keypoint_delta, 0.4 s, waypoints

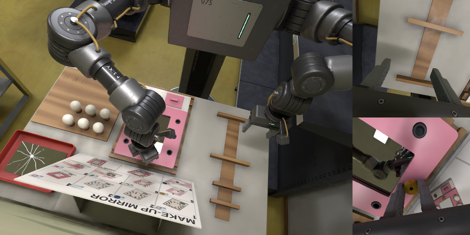R -39 720 236, 0 100 0, 52 0 -86, 25. L 344 635 302, 0 100 0, -97 0 23, 74. Base. Camera 767, 9 88 47, 100 -10 0

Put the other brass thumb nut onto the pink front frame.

R499500500530500481470500520 L500500500 B500500500
